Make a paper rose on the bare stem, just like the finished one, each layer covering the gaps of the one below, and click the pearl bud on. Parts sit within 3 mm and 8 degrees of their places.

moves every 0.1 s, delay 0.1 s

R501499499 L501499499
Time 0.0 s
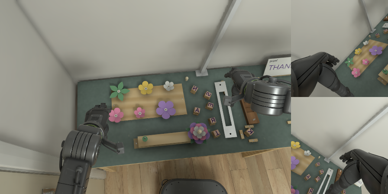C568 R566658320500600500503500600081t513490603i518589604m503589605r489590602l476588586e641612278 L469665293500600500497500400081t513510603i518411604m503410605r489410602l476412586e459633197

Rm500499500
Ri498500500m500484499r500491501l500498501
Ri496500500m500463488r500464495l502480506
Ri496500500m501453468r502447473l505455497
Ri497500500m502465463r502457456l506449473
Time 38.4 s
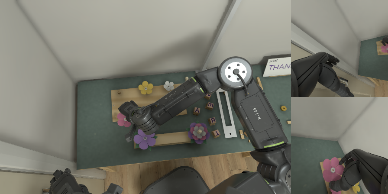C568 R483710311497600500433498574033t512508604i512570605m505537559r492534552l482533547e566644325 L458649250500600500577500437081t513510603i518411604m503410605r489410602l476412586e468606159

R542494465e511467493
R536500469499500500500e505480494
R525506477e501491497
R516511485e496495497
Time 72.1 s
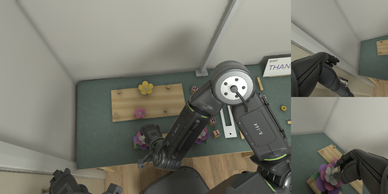C568 R499711293485599506471490595007t512529604i521550605m505548605r492536547l482535543e553621308 L458649250500600500577500437081t513510603i518411604m503410605r489410602l476412586e468606159

R501501500499500499500
R501502499497500498500
R501503499
R502504499
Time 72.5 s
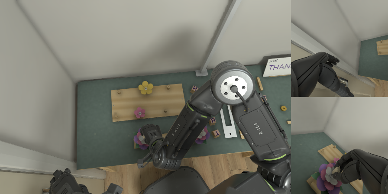C568 R499712293486599505471491595007t513529604i520550605m505547605r492536547l482535543e553622309 L458649250500600500577500437081t513510603i518411604m503410605r489410602l476412586e468606159

R502505499
R502505499
R502504500
hold
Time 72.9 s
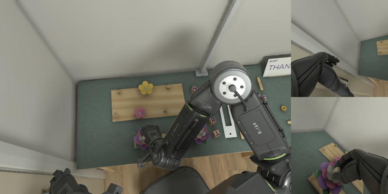C568 R499713293487599503471493595007t513529604i520550605m505547605r492536547l482535543e553623309 L458649250500600500577500437081t513510603i518411604m503410605r489410602l476412586e468606159

R501501500
hold
R501500500
hold
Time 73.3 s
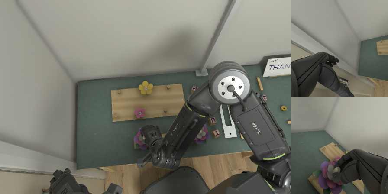C568 R499714293487599504471493595007t513529604i520550605m505547605r492536547l482535543e552623309 L458649250500600500577500437081t513510603i518411604m503410605r489410602l476412586e468606159

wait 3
R502500500
R502501500m500496499
R502502500
R502503499
R502503499
